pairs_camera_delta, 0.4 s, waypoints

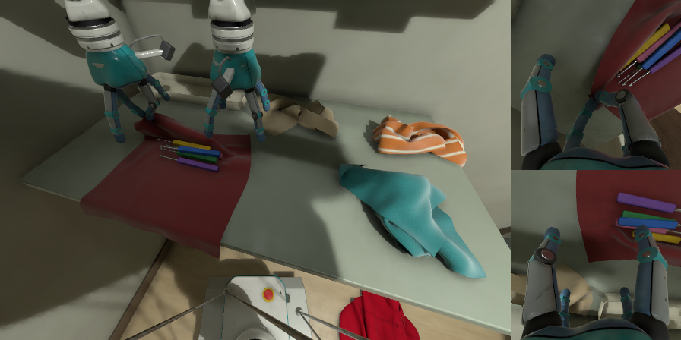R -33 -108 356, 0 61 79, -62 -62 48, 125, tips 0 -70 125, 73 0 123, 0 69 124, -73 0 123. L -236 -119 368, 0 61 79, 96 21 -16, 0, tips 0 7 121, 75 0 122, 0 -4 119, -76 0 122. Base. Head 0 52. Camera 1054, 0 -61 -79

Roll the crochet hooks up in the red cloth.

R: position x=+0 y=+0 z=+0 rotation rx=-0.1 ry=-0.6 rz=-0.8 grip=-7 thumb thumb_x=+0 thumb_y=+1 thumb_z=+0 index index_x=-6 index_y=+0 index_z=+1 middle middle_x=+0 middle_y=-3 middle_z=+0 ring ring_x=+6 ring_y=+0 ring_z=+1 | L: position x=+0 y=+0 z=+1 thumb thumb_x=+0 thumb_y=-21 thumb_z=-17 index index_x=+0 index_y=+0 index_z=+0 middle middle_x=+0 middle_y=+28 middle_z=-28 ring ring_x=+0 ring_y=+0 ring_z=+0 | base forward=+0 left=+0 turn_left=+0.0 | head pan=-0.1 tilt=+0.0
